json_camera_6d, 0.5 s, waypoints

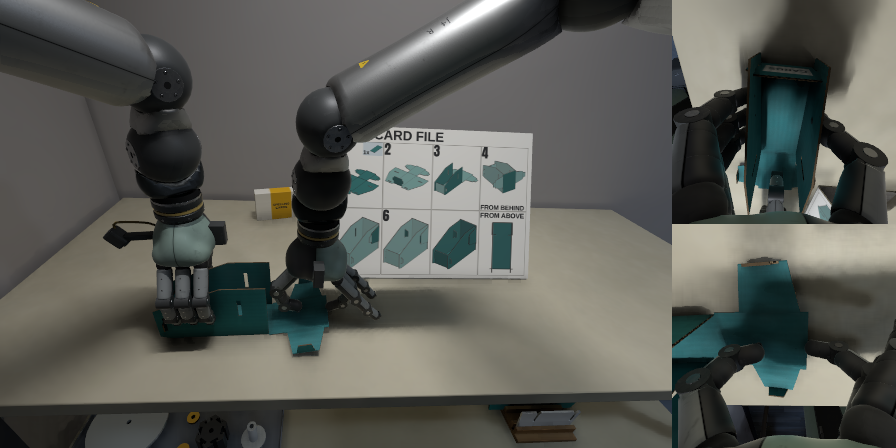R -38 143 517, -8 86 51, 99 2 13, 38, tips 0 -28 129, 23 103 129, 0 28 132, -23 101 131. L -212 112 479, -5 86 51, -11 -51 85, 59, tips 0 38 144, 23 -38 147, 0 -38 147, -23 -39 147. Base. Camera 409, 6 -86 -52
{"right": {"position": [-0.038, 0.143, 0.517], "rotation": [-0.102, -0.518, 0.849, 0.991, 0.017, 0.130], "gripper": 0.038, "thumb": [0.000, -0.028, 0.129], "index": [0.023, 0.103, 0.129], "middle": [0.000, 0.028, 0.132], "ring": [-0.023, 0.101, 0.131]}, "left": {"position": [-0.212, 0.112, 0.479], "rotation": [-0.993, 0.009, -0.120, -0.108, -0.512, 0.852], "gripper": 0.059, "thumb": [0.000, 0.038, 0.144], "index": [0.023, -0.038, 0.147], "middle": [0.000, -0.038, 0.147], "ring": [-0.023, -0.039, 0.147]}, "base": [0.000, 0.000, 0.000]}

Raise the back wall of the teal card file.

{"right": {"position": [-0.043, 0.132, 0.510], "rotation": [-0.103, -0.518, 0.849, 0.991, 0.019, 0.132], "gripper": 0.022, "thumb": [0.000, -0.029, 0.129], "index": [0.023, 0.103, 0.129], "middle": [0.000, 0.021, 0.129], "ring": [-0.023, 0.101, 0.130]}, "left": {"position": [-0.212, 0.116, 0.480], "rotation": [-0.993, 0.010, -0.119, -0.107, -0.514, 0.851], "gripper": 0.044, "thumb": [0.000, 0.020, 0.141], "index": [0.023, -0.025, 0.146], "middle": [0.000, -0.027, 0.145], "ring": [-0.023, -0.032, 0.147]}, "base": [0.000, 0.000, 0.000]}
